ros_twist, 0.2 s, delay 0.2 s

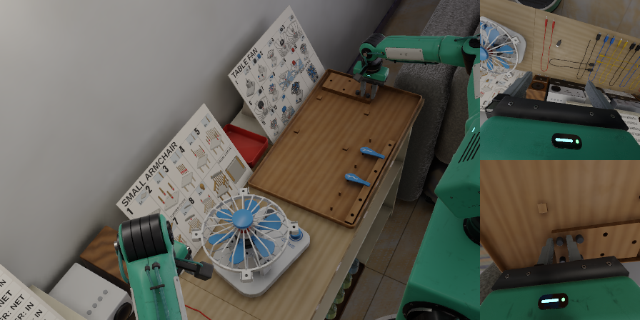R 491 -742 38, 0 0 -100, 100 0 0, 27. L 537 333 429, 0 0 -100, 0 100 0, 110. Base. Camera 140 598 1322, 37 -53 -76, -87 -47 -10

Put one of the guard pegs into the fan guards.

right_twist: {linear: {x: -0.005, y: 0.000, z: 0.001}, angular: {x: 0.00, y: 0.00, z: 0.00}}
right_gripper: {position: 0.000}
left_twist: {linear: {x: 0.000, y: 0.000, z: 0.000}, angular: {x: 0.00, y: 0.00, z: 0.00}}
left_gripper: {position: 0.110}
cmd_vel: {linear: {x: 0.000, y: 0.000}, angular: {z: 0.00}}
